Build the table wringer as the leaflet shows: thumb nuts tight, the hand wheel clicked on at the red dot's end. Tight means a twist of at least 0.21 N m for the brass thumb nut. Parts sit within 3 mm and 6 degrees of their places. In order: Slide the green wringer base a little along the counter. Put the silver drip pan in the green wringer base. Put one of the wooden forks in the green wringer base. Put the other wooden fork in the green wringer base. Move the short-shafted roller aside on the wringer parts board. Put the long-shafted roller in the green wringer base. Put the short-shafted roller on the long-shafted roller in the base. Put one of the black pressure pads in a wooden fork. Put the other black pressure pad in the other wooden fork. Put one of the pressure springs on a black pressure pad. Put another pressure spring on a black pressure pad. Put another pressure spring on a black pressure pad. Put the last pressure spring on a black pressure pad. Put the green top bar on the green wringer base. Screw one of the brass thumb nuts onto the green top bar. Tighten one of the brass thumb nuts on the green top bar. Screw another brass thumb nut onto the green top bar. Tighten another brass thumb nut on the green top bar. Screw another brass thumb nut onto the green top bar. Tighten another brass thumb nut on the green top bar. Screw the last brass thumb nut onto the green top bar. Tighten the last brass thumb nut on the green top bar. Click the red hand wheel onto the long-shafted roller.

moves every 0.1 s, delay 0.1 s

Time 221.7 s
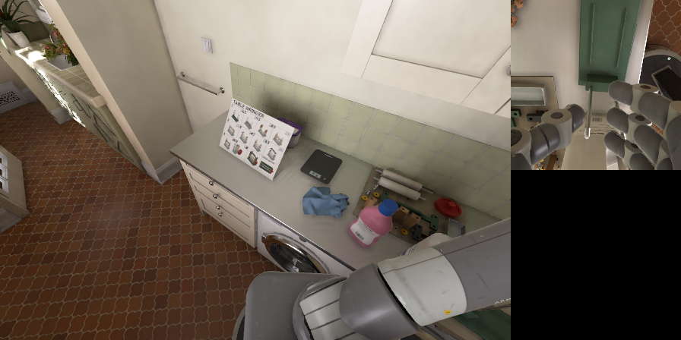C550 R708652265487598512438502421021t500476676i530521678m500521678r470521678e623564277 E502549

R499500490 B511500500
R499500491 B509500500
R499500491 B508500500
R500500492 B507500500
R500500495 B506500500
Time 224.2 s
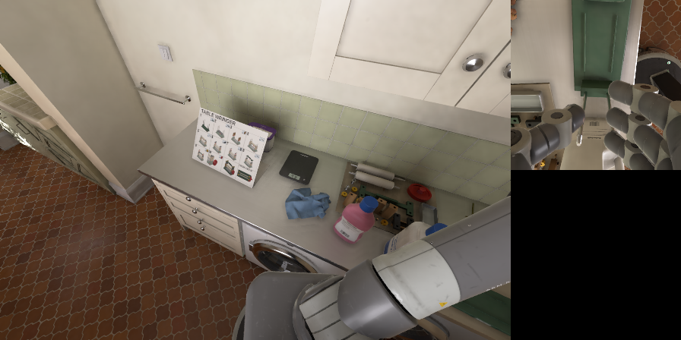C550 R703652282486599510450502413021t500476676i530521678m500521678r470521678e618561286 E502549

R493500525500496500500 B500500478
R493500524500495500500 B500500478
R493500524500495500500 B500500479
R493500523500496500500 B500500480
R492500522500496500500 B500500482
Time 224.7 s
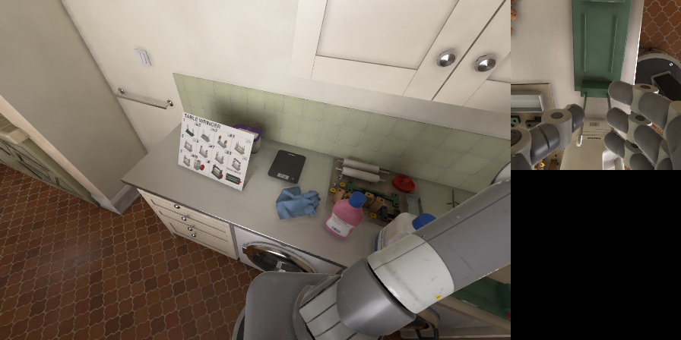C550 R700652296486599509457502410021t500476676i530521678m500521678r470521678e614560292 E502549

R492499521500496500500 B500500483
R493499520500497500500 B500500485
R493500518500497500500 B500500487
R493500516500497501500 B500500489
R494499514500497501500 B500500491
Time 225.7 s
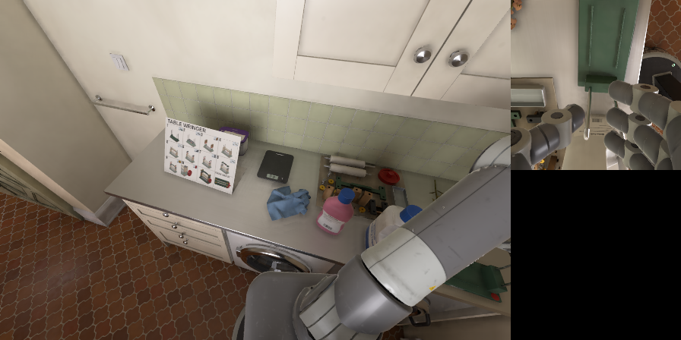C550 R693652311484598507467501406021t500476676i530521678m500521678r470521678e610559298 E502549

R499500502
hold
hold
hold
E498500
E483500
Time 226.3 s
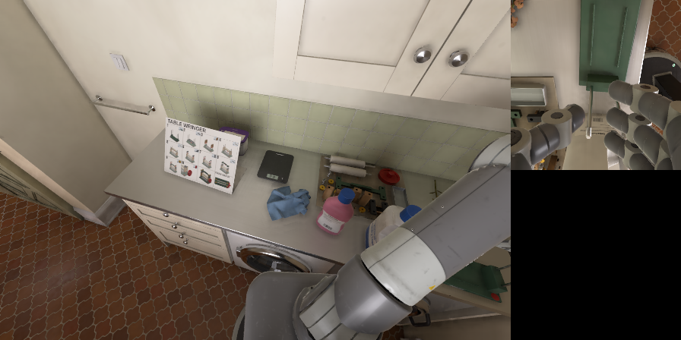C550 R693652312484598507467501406021t500476676i530521678m500521678r470521678e609559298 E502549

E455500
E421500
E392500
E374500
E372499
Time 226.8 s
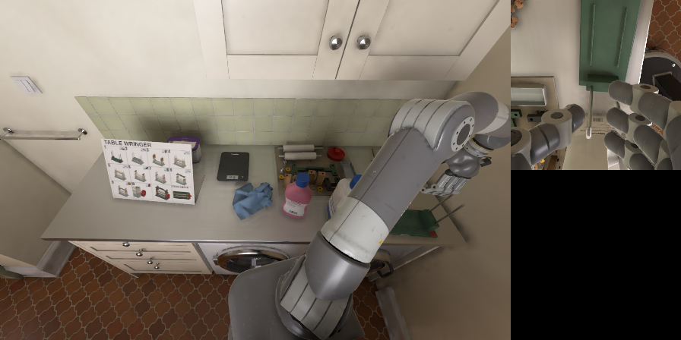C550 R642652382483598500509501400021t500476676i530521678m500521678r470521678e571559335 E478549

E384499
E411500
E446500
hold
hold
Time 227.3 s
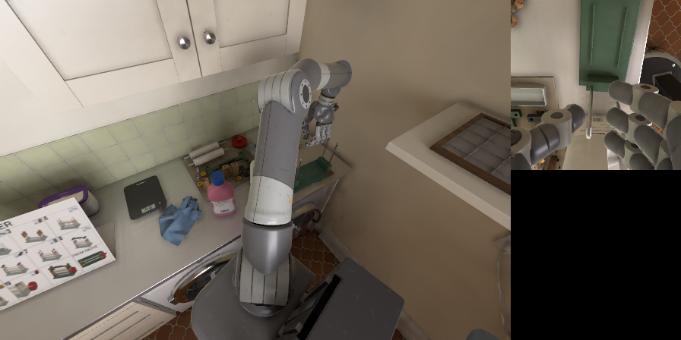C550 R561652427485598492552501414021t500476676i530521678m500521678r470521678e518559353 E452549

hold
hold
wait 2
R499509500
R499520499
R498531499500501500500
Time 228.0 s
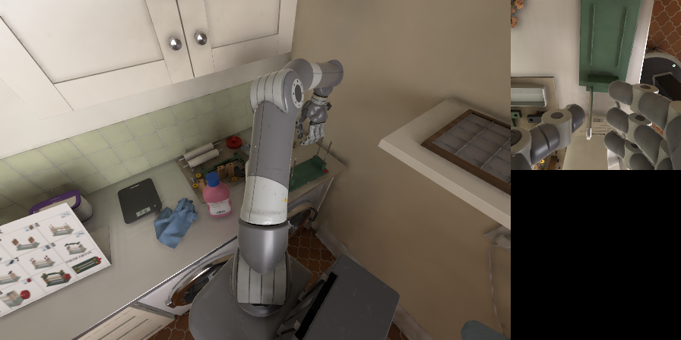C550 R559654427485598492552501415021t500476676i530521678m500521678r470521678e517560355 E451549

R498537498
R497542497500501500500
R497545497
R498547498501501499500
R499546500
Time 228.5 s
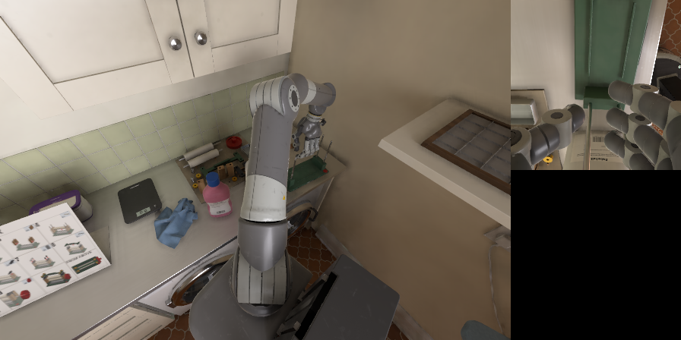C550 R558677426484598492551501414021t500476676i530521678m500521678r470521678e516568360 E451549

R500541500
R501535500
R500527500
R499520499
R498518499
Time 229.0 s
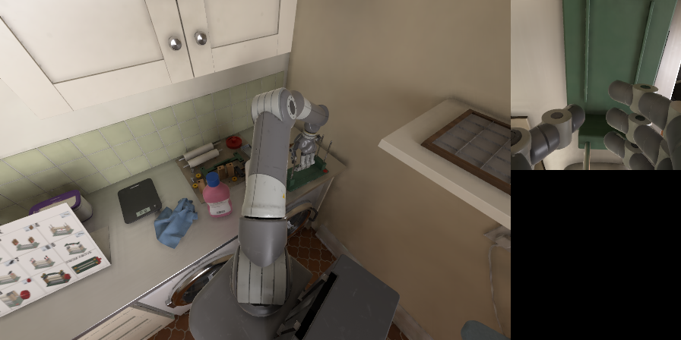C550 R558697426485599492551501414021t500476676i530521678m500521678r470521678e517576365 E451549

R496518498
R495514497
R495509497500500500500
R496505497
R496503497
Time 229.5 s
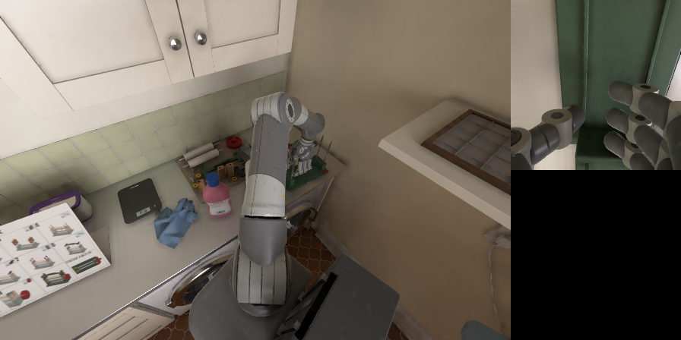C550 R556704425485599492551501414021t500476676i530521678m500521678r470521678e516579366 E451549

R496501497
R495500497
R492499496
R489499494
R486499492r500502501
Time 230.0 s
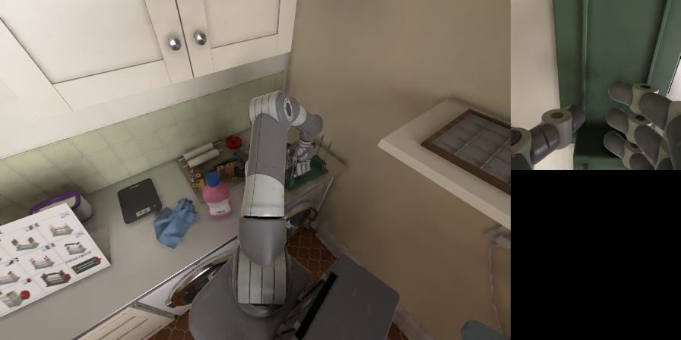C550 R554705423486599493551501414021t500476676i530521678m500521678r470520678e514577365 E451549

R484500491
R481500490
R479500489r500505501
R477501489
R479501490r500505501
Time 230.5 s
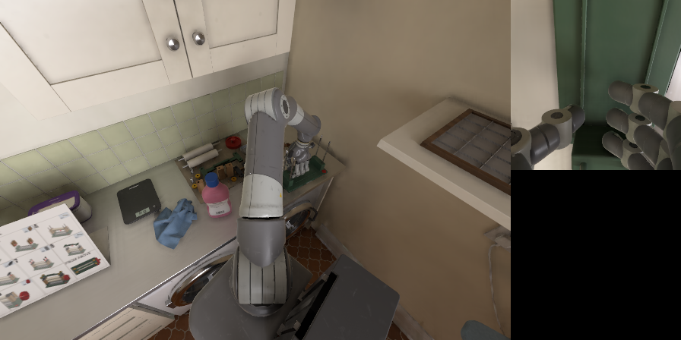C550 R550705421486599493552501415021t500476676i530521678m500521678r470520677e511574363 E451549

R485501492r500504501
R487501493
hold
Rr500503502
hold
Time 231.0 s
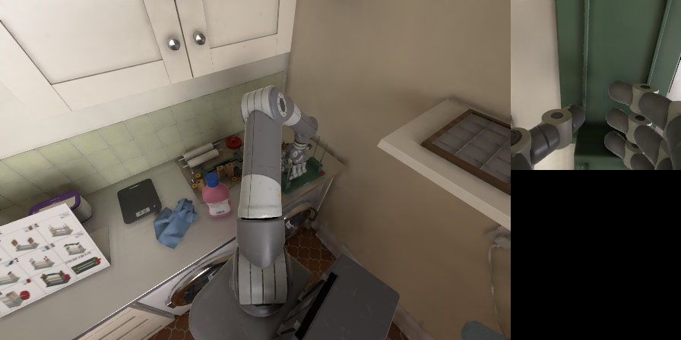C550 R548705420487599493552501415021t500476676i530521678m500521678r470521678e510573363 E451549

hold
R493500497
R497496500
R501478502r500504501
R505458503
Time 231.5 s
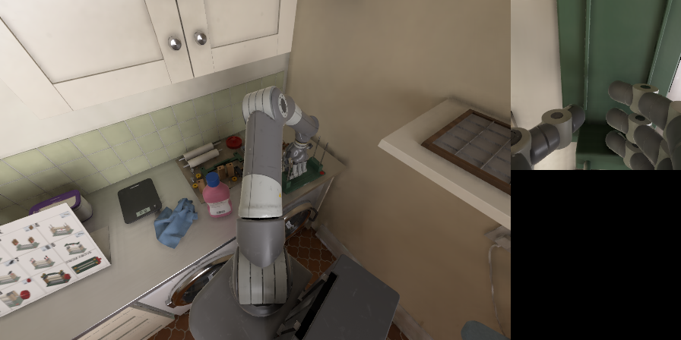C550 R549701421485599493551501414022t500476676i530521678m500521678r470524679e511572363 E451549

R505449502r500501500e503476486
R504451501r500498499
R503452501r500497499
R501451501r500497499
R500450501
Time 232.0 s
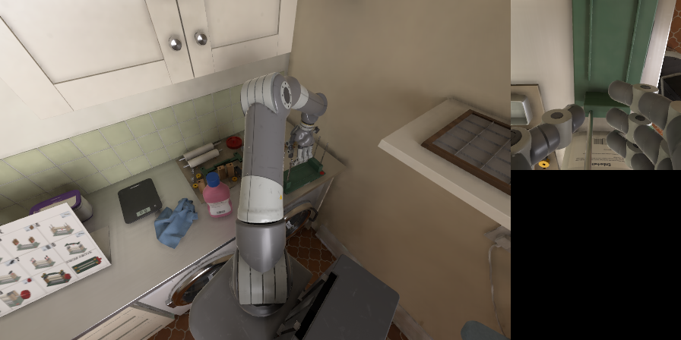C550 R551674422485599493551502414022t500476676i530521678m500521678r470523679e511560355 E451549

R500453500
R501459500
R500468501
R500482501
hold
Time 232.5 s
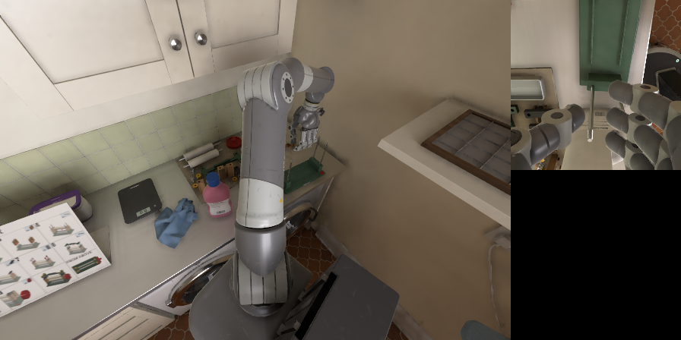C550 R551654422485599493551501414022t500476676i530521678m500521678r470522678e510553349 E451549

hold
hold
hold
R496504507500492499500t500491500i500509500m500509500r500508500
R491509515500483498500t500483500i500517500m500517500r500516500
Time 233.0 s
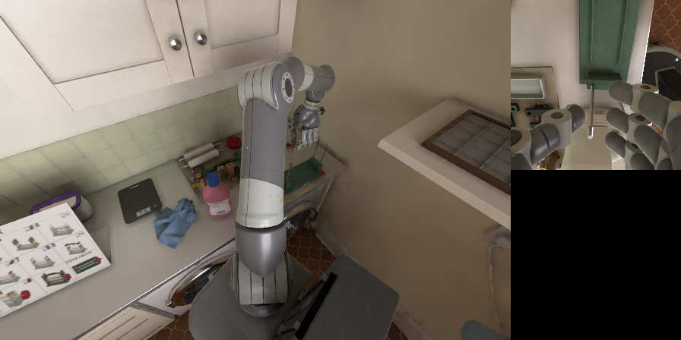C550 R551655423486599492555501416025t500475676i530523678m500523678r470523678e510555351 E451549

R485516521501475498500t500476500i500524500m500524500r500523500
R480520524502469497500
R473522522503466497500
R467523520504465498500
R461522518505465499500t500498500
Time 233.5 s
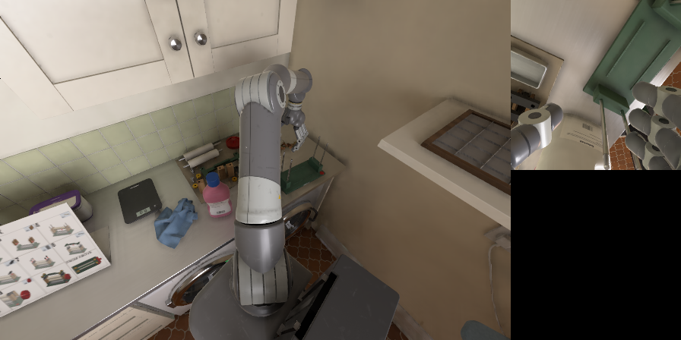C550 R539666434496599490592500461071t500452676i530546678m500546678r470546678e506562356 E451549

R457519517506466500500
R455515518505466501500
R456513520504468501500
R457512522504469501500
R458513523504469501500
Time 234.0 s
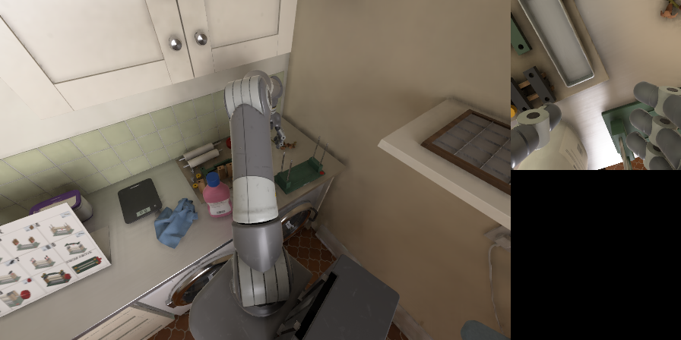C550 R515675445499600496597502524072t500452676i530546678m500546678r470546678e499565358 E451549

R462516522503472501500
R470520519502478501500
R483521512502487501500
R495519505
R499510500
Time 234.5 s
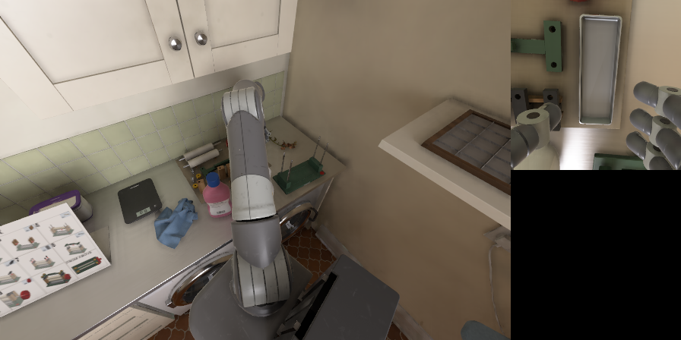C550 R502685453499600499583501556072t500452676i530546678m500546678r470546678e497575363 E451549

R500503499
R500500499500500500500
hold
hold
R500508501
R501518501e505509505
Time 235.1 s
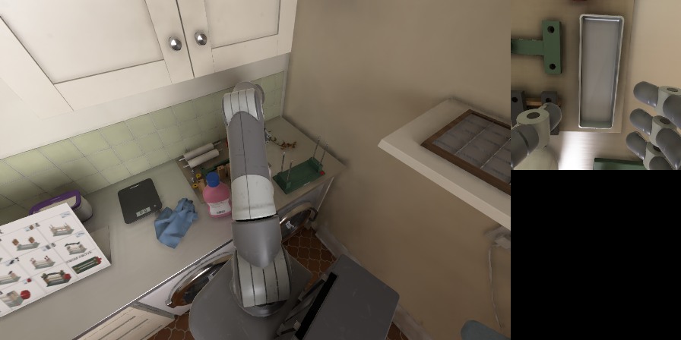C550 R502686453499600499583501556072t500452676i530546678m500546678r470546678e497575364 E451549

R502527501
R503531501
R501532500
R500529500
R500523500
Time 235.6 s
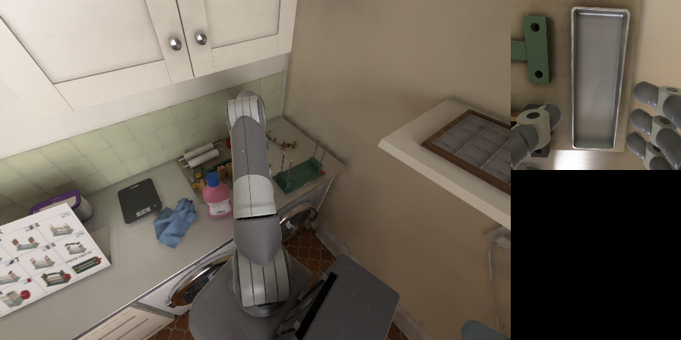C550 R502702454499600499583502556072t500452676i530546678m500546678r470546678e498584368 E451549

R500518500
R500511500
R500507499
hold
hold
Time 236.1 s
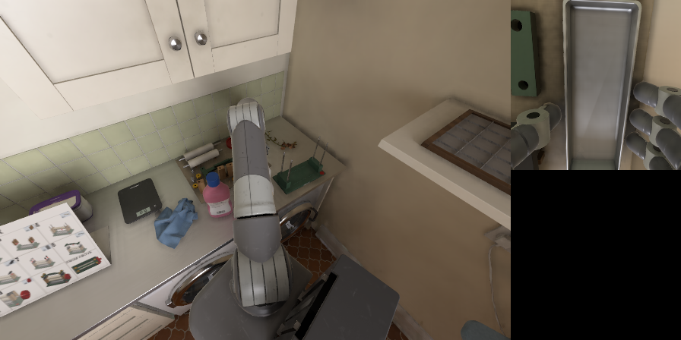C550 R503709453499600499583502556072t500452676i530546678m500546678r470546678e498588369 E451549

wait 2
Rt500504500i500496500m500496500r500496500
Rt500507500i500494500m500494500r500494500
Rt500508499i500496500m500496500r500496499
Rt500503500i500498500m500498500r500497500
Rt500505500i500495500m500495500r500495500
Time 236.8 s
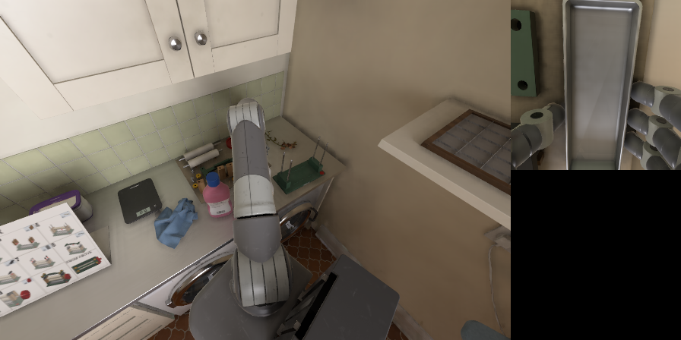C550 R503709454499600499583501556061t500457676i530542678m500542678r470541678e498587369 E451549

Rt500499500
Ri500495500m500495500r500501500
R500498500t500512498r500495499
R500494500t500525494i500492498m500491498r500490498
R500488500t500534490i500486497m500486497r500484497
R500483500t500531490m500485496r500483496
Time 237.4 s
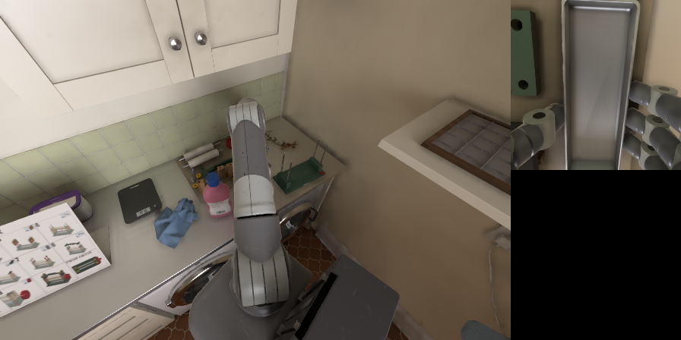C550 R503708453499600499583501556057t500460675i530539678m500539678r470540678e498586369 E451549

R500478499t500531490i500483496m500483496r500481496
R500475499
R500483500
hold
hold
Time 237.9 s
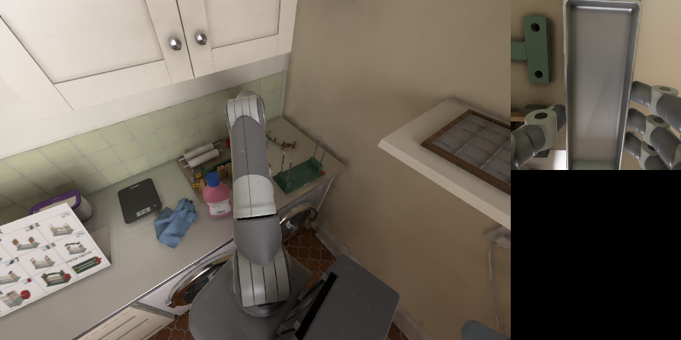C550 R503698454499600500583501556056t500460675i530539678m500539678r470539678e498581367 E451549

R500500500
hold
hold
R500499500
hold
hold
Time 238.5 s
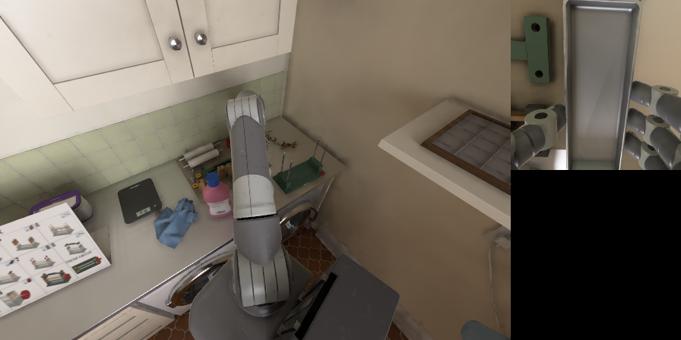C550 R503698453499600499583501556056t500460675i530539678m500539678r470539678e498581367 E451549

R506489496500506500500
R513479492500514501500
R520469488500521501500
R525463485499527501500
R526459484498530501500
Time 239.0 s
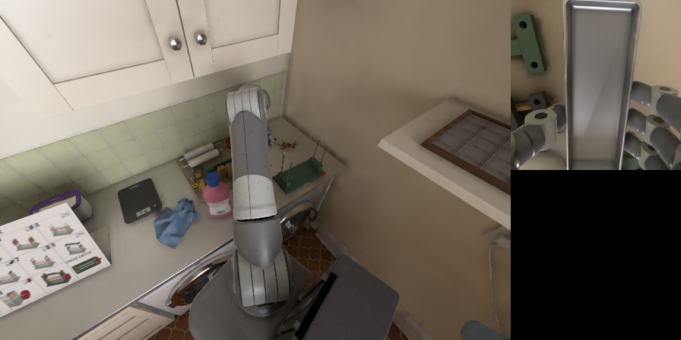C550 R510686449497600500596503528056t500460675i530539678m500539678r470539678e499571362 E451549

R528459483498530501500
R529459483499530501500
R530459483499531501500
R531461481499531501500
R533464480499530501500
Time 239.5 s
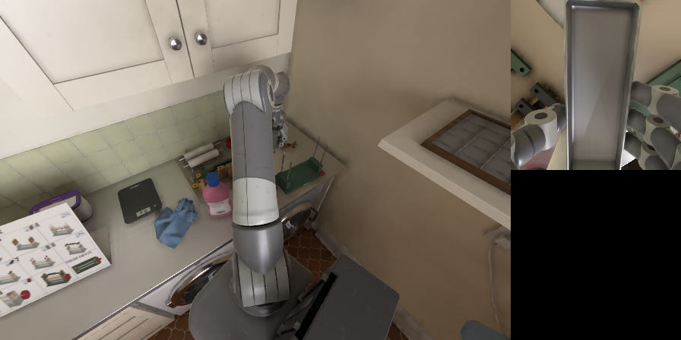C550 R526664440495600501595505470056t500460675i530539678m500539678r470539678e502557352 E451549

R537469479499530500500
R540474478499529500500
R542482477500526500500
R544490475501524499500
R544500475501522498500e510492492
